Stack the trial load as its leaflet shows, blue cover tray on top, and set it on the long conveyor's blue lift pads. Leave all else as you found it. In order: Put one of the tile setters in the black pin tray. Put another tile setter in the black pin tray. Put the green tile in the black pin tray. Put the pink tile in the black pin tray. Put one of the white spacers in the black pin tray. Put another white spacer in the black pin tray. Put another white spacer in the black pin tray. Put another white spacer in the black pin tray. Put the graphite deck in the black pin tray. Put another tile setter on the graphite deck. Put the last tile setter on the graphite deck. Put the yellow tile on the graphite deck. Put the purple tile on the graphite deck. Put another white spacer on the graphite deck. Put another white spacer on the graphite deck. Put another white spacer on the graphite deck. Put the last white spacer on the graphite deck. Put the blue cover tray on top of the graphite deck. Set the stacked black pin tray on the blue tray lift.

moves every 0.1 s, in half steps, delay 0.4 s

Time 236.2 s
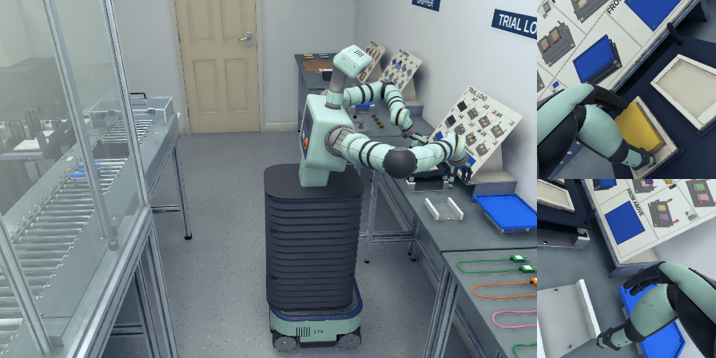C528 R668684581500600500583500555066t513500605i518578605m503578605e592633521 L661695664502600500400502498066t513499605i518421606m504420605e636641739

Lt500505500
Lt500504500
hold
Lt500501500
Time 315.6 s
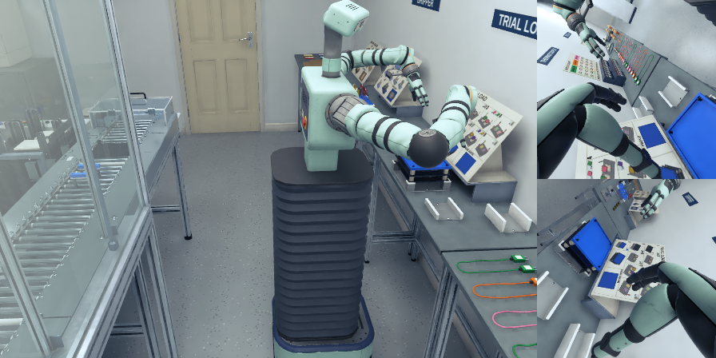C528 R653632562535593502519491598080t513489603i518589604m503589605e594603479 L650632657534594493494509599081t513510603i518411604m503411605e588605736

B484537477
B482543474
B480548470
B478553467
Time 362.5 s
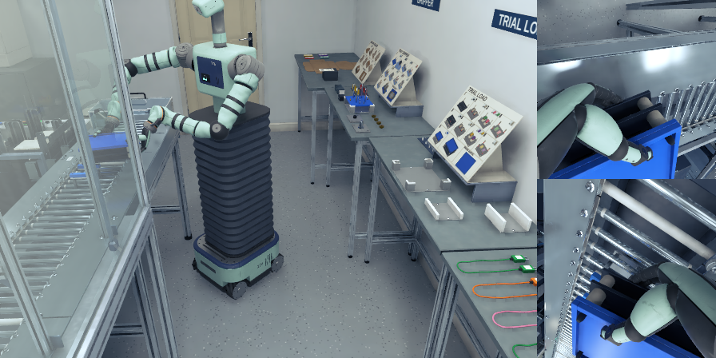C528 R301677681472502404501600502059t513508605i518579605m503579605e320618787 L343677662428502430498400499060t513493605i518419605m503420605e443664679

R465498473499512502500 L457500458500512500500
R475502481499510502500 L468502467500510500500
R485506487499508502500 L479504479499508502500
R494508495 L491508489
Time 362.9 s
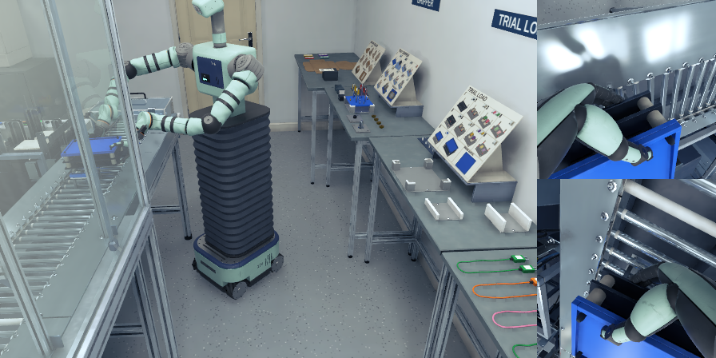C528 R289678673463502407501600502059t513508605i518579605m503579605e322617776 L330678650422501438499400499061t513493605i518419605m503420605e436654672

R500508500 L501508498500502503500
R506508502 L506508502
R507506504t501526496 L506506502
R507504504 L506504502
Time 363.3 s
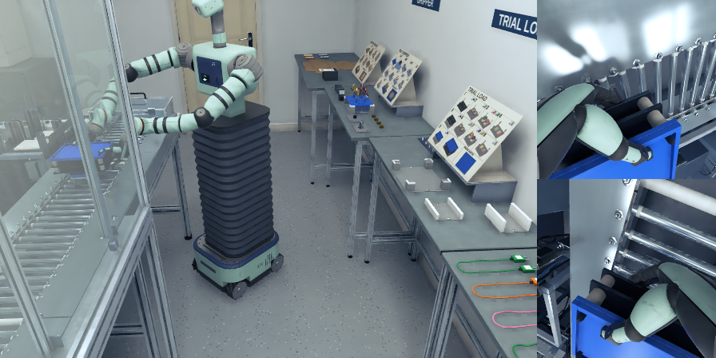C528 R283681668457502410501600502059t513508605i518579605m503579605e325619767 L322681643418502443498400500060t513493605i518419605m503420605e429646671

R506500502 L506500502
R506498502 L506498502
R507496504 L506496502m501515498
hold
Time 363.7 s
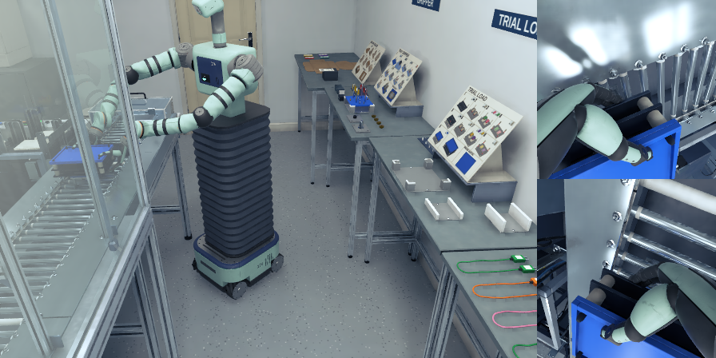C528 R282685668457502410501600502059t513508604i518579605m503579605e326621765 L322684643418502443498400499060t513492605i518419605m503420605e428646673

Ri499474499
Lm500514499
hold
Rm500483498
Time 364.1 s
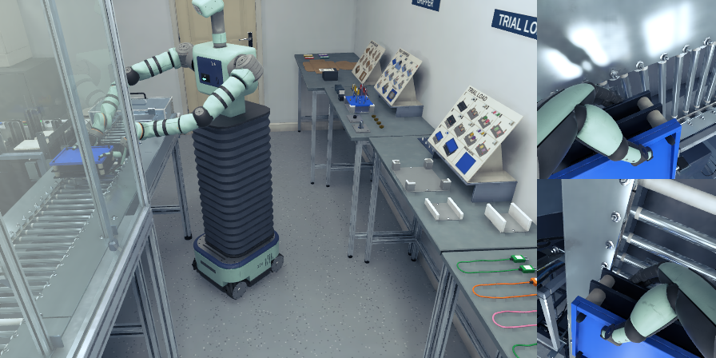C528 R282686668457502410501600502059t513507604i518579606m503579605e327622764 L322686643418502443498400499060t513493605i518419605m504420605e427646673

R506494502
hold
Rt501527497
L506494502
hold
hold
Rt501528496
Rm500484498 Li499528499
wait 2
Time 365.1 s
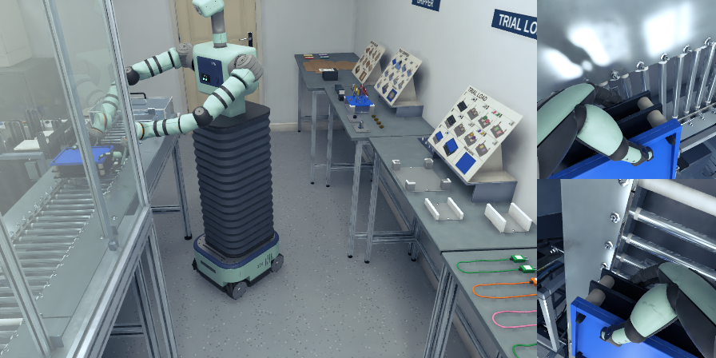C528 R282686668457503410501600502059t513506604i518578606m503578605e327622764 L322686643418502443498400499061t513493605i518420605m504420605e427646673

Lt501475497
hold
hold
hold
Lt501475498
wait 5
L506494502500500500500
hold
hold
hold
Rt501522498i499480500m500487499 Lt500479498i499522500m500511499
Rt500509500i500492501m500495500 Lt500492500i500508501m500504500
Rt500499500i500501500m500501500 Lt500501500i500499500m500499500
Rt500499500i500501500m500501500 Lt500501500i500499500m500499500
Rt500499500i500501500m500501500 Lt500502500i500499500m500499500
Rt500499500i500501500m500501500 Lt500502500i500499500m500499500
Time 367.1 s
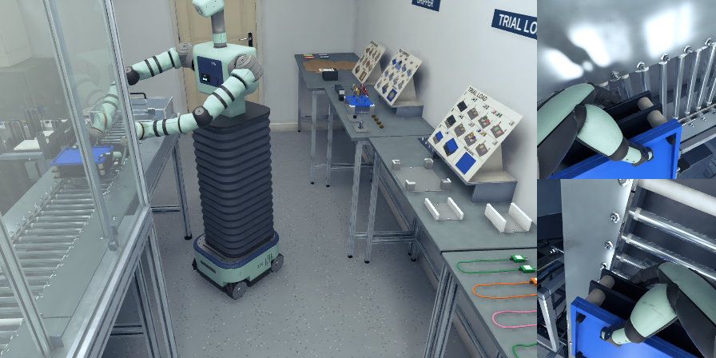C528 R282686668457503410501600503059t513506604i518578606m504578605e327622764 L322686643418503443498400499061t513493605i518420605m504420605e427646673

Rt500495500i500504500m500504500 Lt500506500i500497500m500496500
Rt500486499i499505500m500510500 Lt500514499i500495500m500491500
Rt500485498i499505499 Li500496499m500492500
Rt500490499i499505498m500505500 Lt499509498i499497499m500496500
